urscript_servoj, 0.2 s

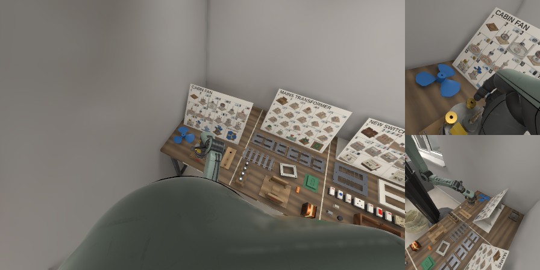R joints 28 2 91 18 -58 -10, 567 -162 103, 7 20 -98, 95 -31 0, 70, tips 14 -4 148, 21 117 149, 8 53 89, -14 49 79. Torso joints 834. Base. Head -17 57. Camera 96 -20 1001, 52 -16 -84, -30 -95 0
servoj([0.4910, 0.0399, 1.5818, 0.3183, -1.0191, -0.1832])
rq_move(100)
set_thumb([0.014, -0.004, 0.148])
set_index([0.021, 0.117, 0.149])
set_middle([0.008, 0.053, 0.089])
set_ring([-0.014, 0.049, 0.079])
set_torso([0.834])
set_base([0.000, 0.000, 0.0000])
set_head([-0.3024, 1.0005])

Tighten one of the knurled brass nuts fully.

servoj([0.4927, 0.0387, 1.5854, 0.3192, -1.0214, -0.1845])
rq_move(99)
set_thumb([0.018, -0.005, 0.149])
set_index([0.020, 0.117, 0.149])
set_ring([-0.014, 0.049, 0.080])
set_base([0.000, 0.000, -0.0005])
